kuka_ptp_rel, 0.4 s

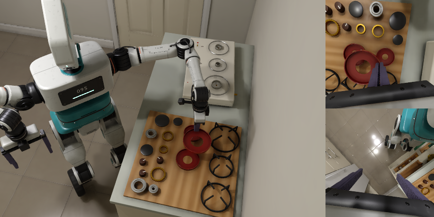R joints -6 131 30 116 -45 89 -141, 330 -292 283, 0 0 -100, 0 100 0, 128. L joints 108 70 -105 94 -84 91 -97, 452 428 113, 0 0 -100, -86 50 0, 3. Torso joints 353. Base. Camera 1138 -163 1452, -52 30 -80, 50 87 0

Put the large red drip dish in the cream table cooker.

L: PTP_REL {A1 2.90, A2 15.42, A3 2.74, A4 5.85, A5 -3.34, A6 6.69, A7 1.96}
L: GRIP(0.1)
